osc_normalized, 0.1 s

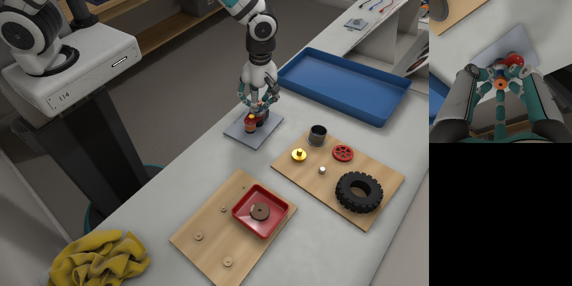R 507 347 103, -1 0 -100, -100 -3 1, 35, tips 0 -25 147, 24 -8 147, 15 20 147, -15 21 146, -24 -8 146. Camera 849 -212 680, -46 46 -76, 78 62 -9

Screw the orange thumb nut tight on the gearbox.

[0.000, 0.000, 0.000, 0.000, 0.000, 0.000, 0.58, 0.000, 0.012, 0.000, -0.010, 0.004, 0.000, -0.006, -0.009, 0.000, 0.006, -0.006, 0.000, 0.007, 0.004, 0.000]
